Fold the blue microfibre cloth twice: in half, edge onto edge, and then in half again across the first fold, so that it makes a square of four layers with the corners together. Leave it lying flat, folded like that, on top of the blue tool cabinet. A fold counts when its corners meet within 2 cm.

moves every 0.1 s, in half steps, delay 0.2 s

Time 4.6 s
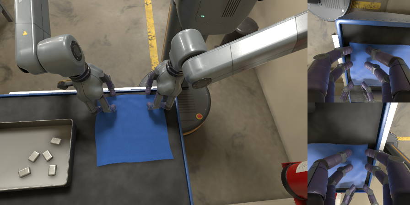C563 R473661334525597503489500599032t522475676i522525676m478526676r478474676e428576432 L515660338474597497511500401031t522526676i522475676m478475676r478525676e629554351

R500506500
Li500499500
L500502500
hold
hold
Rt500499500 L500502500
L500504500
Ri500501501 Li500498501
L500504500
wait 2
Rt500504500i500495500m500495500r500505500 L501504498t500495500i500504500m500505500r500495500
R501506498 L501504496
R502506494t500504500m500495500r500505500 L502504494t500495500i500505500m500505500r500495500
R502504492t500504500i500496500m500495500r500505500 L500504492t500495500i500504500m500505500r500495500
R502504494t500504501i500496501m500495500r500505500 L500504492t500495500i500504500m500505500r500495500
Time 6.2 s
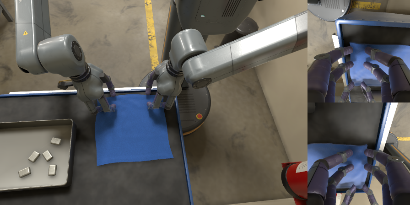C563 R473661333525597503489500599024t522478675i522521675m478521676r478479676e427576431 L516661338474597497511500401023t522521676i522479676m478479676r478521676e629555351

R502506494t500504501m500495500r500505500 L502504494t500495500i500504500m500505500r500495500
R502506494t500504501i500496501m500495500r500505500 L502504494t500496500i500504500m500505500r500495500
R500506494t500505500i500495500m500495500r500505500 L500504492t500496500i500504501m500505500r500495500
R500506494t500505500i500495500m500494500r500505500 L500504492t500496501i500504501m500505500r500495500
R500506494t500505500i500495500m500494500r500506500 L500504492t500496500i500504500m500505500r500495500
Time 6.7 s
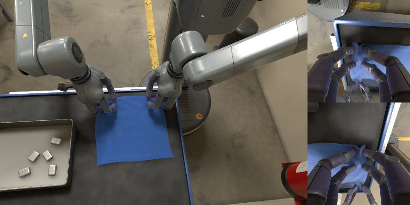C563 R473661332525597503489500599012t522485676i522516676m478515676r478485676e427577430 L516661336474597497511500401011t522514676i522484675m478486676r478514676e630555351

R500504494t500505500i500495500m500494500r500506500 Lt500495500i500501500m500505500r500495500
Rt500505500i500495500m500494500r500506500 Lt500494500m500506500r500494500
R501506498t500506500i500494500m500493500r500506500 L499506496t500499500m500506500r500494500
Rt500502499i500498499m500495498 Lt500500499m500507499r500493499
Rt500506497i500492497m500492496r500509496 Lt500495498i500507498m500506497r500494497
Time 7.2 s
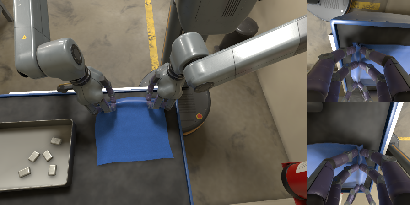C563 R473660330525597503489500599003t522490677i522512677m478508678r478492677e427578429 L516660335474597497512500401009t522510677i522482677m478492677r478507677e630555351

Rt500509496i500488495m500488494r500512494 Lt500491497i500511496m500510495r500490495
Rm500488495 L501506498
hold
R500500500 L501498498
R502488499 L499486498
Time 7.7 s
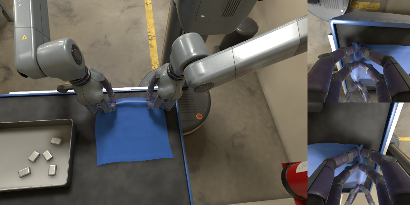C563 R473660330525597502489500599002t522491677i522512676m478507677r478493677e427578429 L516660335474597497512500401007t522509676i522483676m478493677r478507677e630556351

R505470491 L498470491
R506452481501498498500 L500452479
R507452477 L503452476
R504470478 L502468478500502500500
R502486486 L500486485
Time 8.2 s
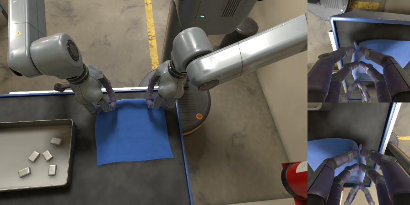C563 R474652327526596503488500599002t522491677i522512676m478507677r478493677e426579426 L516652332474597497511500401007t522509677i522483676m478493677r478507677e632554352

R500496494
L501500498
hold
hold
hold
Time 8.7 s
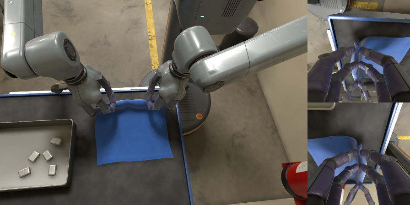C563 R475650325526596503488500599002t522491677i522512676m478507677r478493677e426581424 L516650330474597497511500401007t522509677i522483676m478493677r478507677e632554352

R500490492 L502492492
R503480482 L505480483
R509470461 L509470463
R514466439 L513466441500498500500
R516474425 L516474425
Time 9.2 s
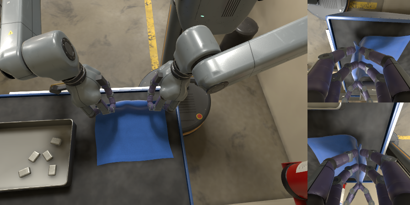C563 R475646321526596503488500599002t522491677i522512676m478507677r478493677e425584419 L517646325474597497511500401007t522509677i522483676m478493677r478507677e634554352

R517490420 L517490422
R517510422 L516510423
R515524427 L514524429
R514538439 L511536441
R510544451499500502500 L508544452
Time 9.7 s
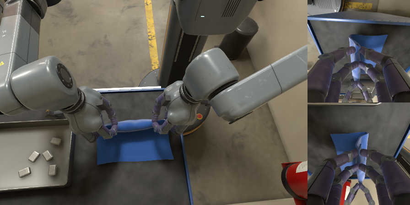C563 R479645300527596504488499599002t522491677i522512676m478507677r478493677e426603395 L521645305474597498511501401007t522509677i522483676m478493677r478507677e634561348

R506544466 L505544468
R502538480 L504538480498498499500
R500528492 L502524492
R501516498 L501514498
R500506500 L500506500
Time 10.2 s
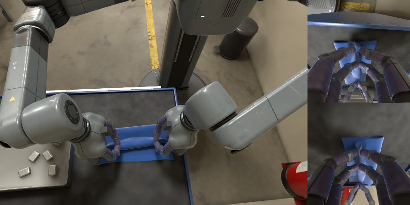C563 R481656291526596504488499599002t522491677i522512676m478507677r478493677e429610388 L522656297475597497512500401007t522509677i522483676m478493677r478507677e632568345

R500502500
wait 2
Ri500489496m500489495r500511495 Lm500509496r500491496
Rt500502498i500495498m500496497r500503497 Lt501499498i500505498m500502497r500498497
Rt500490499i500508499m500511499r500489499 Lt501510499i500496499m500489499r500511499
Rt500482499i500516499m500520499r500480499 Lt500518499i500489499m500480499r500520499
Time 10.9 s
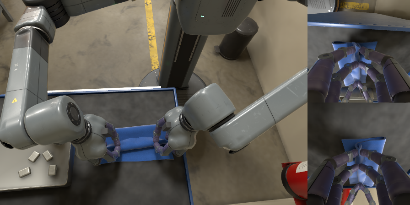C563 R481656291526597504488499599002t522490677i522512676m478507677r478492677e429610388 L522656296475597497512500401008t522510677i522483676m478492677r478507677e631568345

Rt500482500i500518500m500520500r500481500 Lt500517499i500487500m500481500r500519500
Rt500490500i500511500 Lt500510500i500491501
Lt500503500
Ri500501500 Li500499500
hold
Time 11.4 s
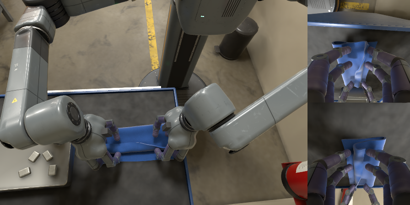C563 R481656291526597504488499599038t522471676i522529676m478528676r478472676e429610388 L522656296475597497512500401039t522529676i522471676m478472676r478528676e631568345

hold
R501502504 L499502502502500501500
R501504504502500501500 L501504504
L501504504
R500502500 L500502500
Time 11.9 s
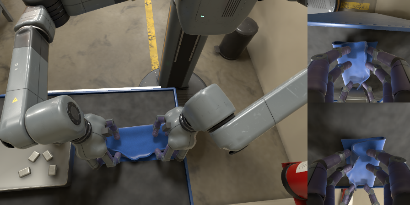C563 R481657292526597504488499599038t522471676i522529676m478529676r478472676e429610388 L522657297474597497512501401039t522529676i522471676m478472676r478528676e632568345

R501502496498500499500 L501502496
R501500488494502498500 L501500488494498500500
R502498478490504499500 L503498476488498499500e494484507
R506496466484504499500 L506494466484496497500e490480507
R506494458480504498500 L505494460482494499500e490480507
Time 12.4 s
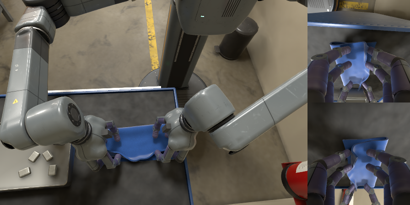C563 R481657288526596499490504599038t522471676i522529676m478529676r478472676e429610388 L522657293475596491513495401039t522529676i522471676m478472676r478528676e631567345

R507494456480506496500 L507494456480494498500
R506494458482506497500 L506494458482496497500
R505492468484504497500 L506492466486496498500
R504488478488502499500 L504488478488496499500
R501480488494502500500 L501480490
